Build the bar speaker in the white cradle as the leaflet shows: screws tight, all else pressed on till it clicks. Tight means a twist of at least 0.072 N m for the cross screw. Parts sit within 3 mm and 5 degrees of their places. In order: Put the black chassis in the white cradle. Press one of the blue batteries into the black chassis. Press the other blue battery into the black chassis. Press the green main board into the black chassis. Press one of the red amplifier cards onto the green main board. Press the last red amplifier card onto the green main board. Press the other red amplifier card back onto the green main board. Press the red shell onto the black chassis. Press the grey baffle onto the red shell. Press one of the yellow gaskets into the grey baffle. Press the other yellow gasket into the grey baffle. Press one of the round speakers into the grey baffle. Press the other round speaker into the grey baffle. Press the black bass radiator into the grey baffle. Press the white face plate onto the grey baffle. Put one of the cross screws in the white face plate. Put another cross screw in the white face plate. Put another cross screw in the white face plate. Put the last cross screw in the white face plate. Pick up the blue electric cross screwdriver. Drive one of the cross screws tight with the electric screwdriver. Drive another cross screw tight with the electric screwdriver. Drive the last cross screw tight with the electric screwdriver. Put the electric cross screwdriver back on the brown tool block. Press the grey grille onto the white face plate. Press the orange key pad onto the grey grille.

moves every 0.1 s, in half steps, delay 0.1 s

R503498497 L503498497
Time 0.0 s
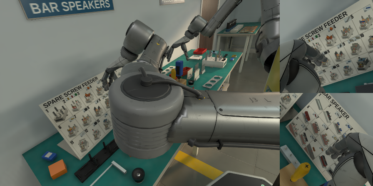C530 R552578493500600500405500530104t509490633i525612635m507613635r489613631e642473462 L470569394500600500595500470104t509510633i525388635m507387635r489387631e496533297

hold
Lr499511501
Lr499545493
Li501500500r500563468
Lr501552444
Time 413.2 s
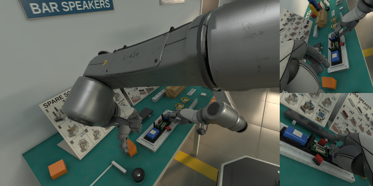C530 R532629385485597520442475577000t529598603i531636622m506571626r485589630e593579434 L481586336500600500470500405066t512490634i526408635m507408635r489456571e541504275

Rt499494497i500489505r503476443
Rt499495501i500494502
Rt500498501m500500495
Rm500500498
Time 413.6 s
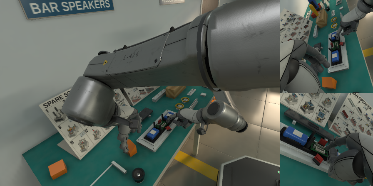C530 R532629385485597520442475577000t528587601i531619631m506544572r490541564e593579434 L481586336500600500470500405066t512490634i526408635m507408635r489456571e541504275

R503502500m500500498e496494499
R504504501t500499500e493490499
R503508503e493488499
R502512501e494488498
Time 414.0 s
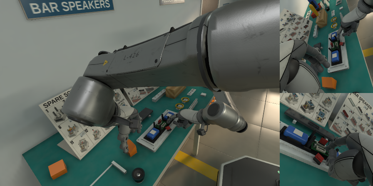C530 R532630385484597520442475577000t527586602i531618631m506544570r490541563e592578435 L481586335501600500470500405066t512490634i526408635m507408635r489456571e541504275

R503514500e495492496
R504514501e495492496
R504514501e494490498
R504514501e494490495
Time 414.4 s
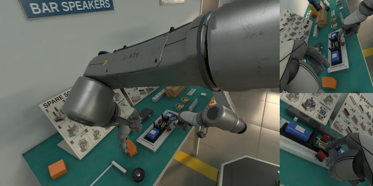C530 R532634385484597520442475577000t527585602i531618631m506544570r490541563e591576434 L481586335500600500470500405066t512490634i526408635m507408635r489456571e541504275

R503512500
R503510500
R503508500
R502506501
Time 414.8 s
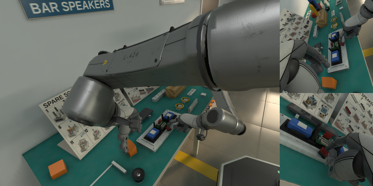C530 R532637385485597520442475577000t527585602i531618631m506544570r490541563e591576434 L481586336500600500470500405066t512490634i526408635m507408635r489456571e541504275

R504504501
R504502501
hold
R502500501
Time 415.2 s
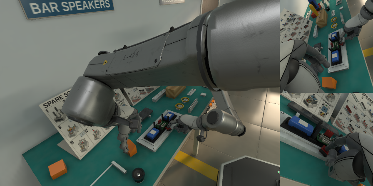C530 R532637385484597520442475577000t527585602i531619631m506544570r490541563e591577434 L481586335500600500470500405066t512490634i526408635m507408635r489456571e541504275

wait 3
Ri500499501
R504500501498498499500
R504500501498496499500
R506500502
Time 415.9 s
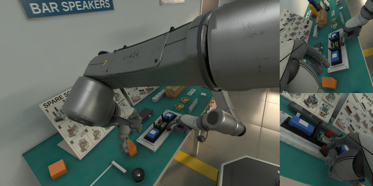C530 R533637385484597520441475576000t527585602i531620631m506544570r490541563e592577434 L481586335500600500470500405066t512490634i526408635m507408635r489456571e541504275

R505500504500496500500
R504500501i499498501
R504500501498496499500
R504500501498496499500
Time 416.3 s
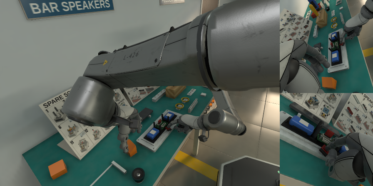C530 R533638385484597519439475575000t527585602i531620631m506544570r490541563e592577436 L481586336500600500470500405066t512490634i526408635m507408635r489456571e541504275

R506500502
R506500502498498499500
R504500501498496499500
R504500501500496500500i499496501
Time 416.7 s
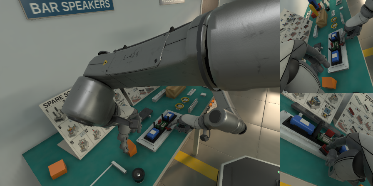C530 R534638385483597519437475573000t527585602i531621631m506544570r490541563e592577437 L481586336500600500470500405066t512490634i526408635m507408635r489456571e541504275

R506502502500496500500
hold
R504500501498496499500i500496501
R504500501i499495502
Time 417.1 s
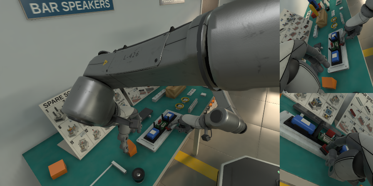C530 R534638385482597518434475571000t527585602i531620630m506544570r490541563e592576438 L481586336500600500470500405066t512490634i526408635m507408635r489456571e541504275

R504500501498496499500
R504502501i500495502
R504502501498496499500i500494502
R506502502498496499500
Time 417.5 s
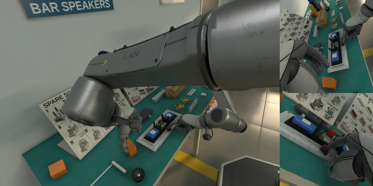C530 R534638386482597518433475570000t527585602i531620630m506544570r490541563e592576439 L481586335500600500470500405066t512490634i526408635m507408635r489456571e541504275

R506502502498496499500
R504502501498496499500i499494502
R504502501i499493502
R504502501500496497500
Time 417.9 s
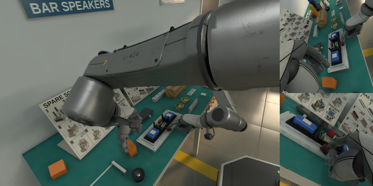C530 R535638386481597517431474568000t527585602i531620630m506544570r490541563e592576441 L481586336500600500470500405066t512490634i526408635m507408635r489456571e541504275

R504502501500496497500i500493503
R504502501498496499500
R506502502498496499500e496494505
R504502501498496499500
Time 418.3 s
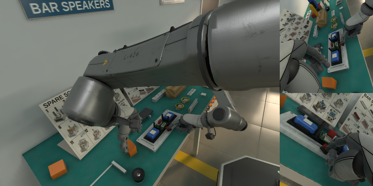C530 R535638386480597517429474566000t527585602i531619631m506544570r490541563e591576442 L481586336500600500470500405066t512490634i526408635m507408635r489456571e541504275

R504504501
R504504501498496496500
R504504501498496496500
R504504501498496499500
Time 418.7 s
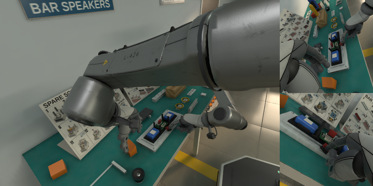C530 R536638386480597517428474564000t527585602i531620631m506544570r490541563e591575443 L481586336500600500470500405066t512490634i526408635m507408635r489456571e541504275

hold
hold
hold
R502496501
R502492501i499492502
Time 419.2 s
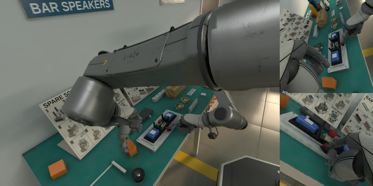C530 R536638386479596517427474563000t527585602i531620631m506544570r490541563e591575443 L481586336500600500470500405066t512490634i526408635m507408635r489456571e541504275

R500492500501504498500
R496496499506510502500
R494500498509514508500i500501500
R493504496511516509500i501505499
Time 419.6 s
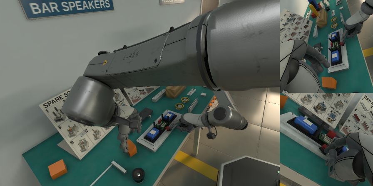C530 R535638386479596520431471566000t527585602i530612633m506544570r490541563e591576439 L481586336500600500470500405066t512490634i526408635m507408635r489456571e541504275

R493506496513516509500i501505498
R491506498513516509500i500504499
R491506498512516511500i500502499
R494506498509512508500
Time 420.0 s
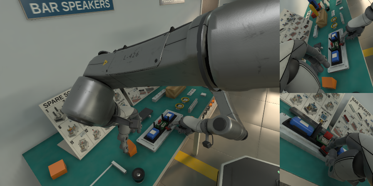C530 R533639386476592531441461571000t527585602i531618631m506544570r490541563e593578429 L481586335500600500470500405066t512490634i526408635m507408635r489456571e541504275

R498502499505506504500
hold
hold
R503494503500498503500
